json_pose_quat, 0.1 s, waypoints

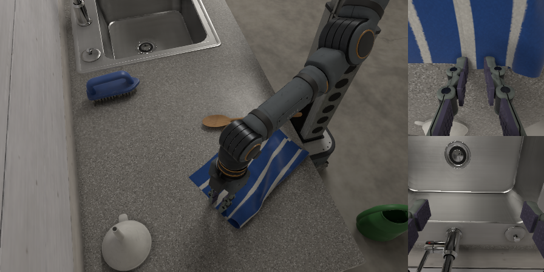R 641 -216 160, 0 0 -100, 0 100 0, 106. L 577 545 23, 19 10 -98, -48 88 0, 20. Camera 692 818 765, -15 -53 -84, -96 28 0
{"right": {"position": [0.641, -0.216, 0.160], "rotation": [0.001, 0.000, -1.000, 0.001], "gripper": 0.106}, "left": {"position": [0.577, 0.545, 0.023], "rotation": [0.103, -0.246, 0.963, 0.026], "gripper": 0.020}}

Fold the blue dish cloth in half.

{"right": {"rotation": [0.000, 0.000, -1.000, 0.000]}, "left": {"position": [0.576, 0.545, 0.021], "rotation": [0.104, -0.246, 0.963, 0.027]}}
